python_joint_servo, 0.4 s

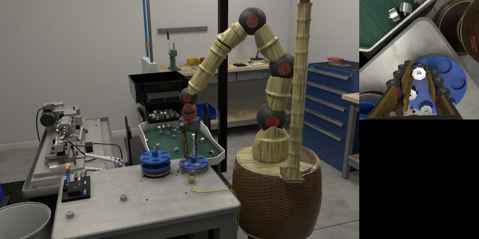R joints 5 -10 34 121 0 35 101, 393 -33 53, 0 0 -100, -96 28 0, 26. Torso joints 158. Base. Camera 275 1406 690, 11 -95 -31, -99 -10 -4
arm.servo_j([0.094, -0.168, 0.586, 2.113, 0.005, 0.609, 1.760])
arm.gripper.move(0.026)
torso.move(0.158)
base.move(0.000, 0.000, 0.000)

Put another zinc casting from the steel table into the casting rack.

arm.servo_j([0.092, -0.161, 0.592, 2.111, 0.004, 0.599, 1.762])
arm.gripper.move(0.041)
